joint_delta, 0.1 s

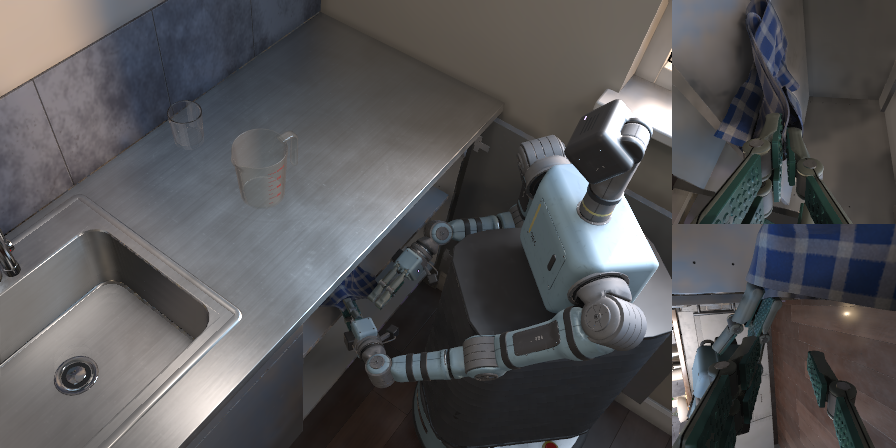R joints -17 9 111 56 -45 36, 388 -123 610, 71 56 -43, -34 -27 -90, 40. L joints 34 -13 34 71 -64 -17, 471 -116 607, 18 -94 -28, 5 -27 96, 2. Torso joints 138. Camera 675 782 2090, -11 -61 -78, -99 13 4

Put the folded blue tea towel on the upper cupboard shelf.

R492498486525524471500 L499500502500500501498
